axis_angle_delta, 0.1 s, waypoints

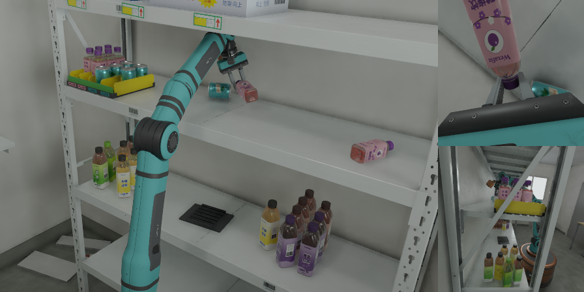R 717 -84 587, 21 -31 -93, -56 74 -37, 30. Base. Camera -874 -624 1043, 85 33 -40, 38 -92 5

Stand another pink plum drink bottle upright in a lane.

position: -0.1 8.8 2.2; rotation: -0.40 -0.60 -0.69 23.4; gripper: 2.0
base: 0.0 -0.1 0.0
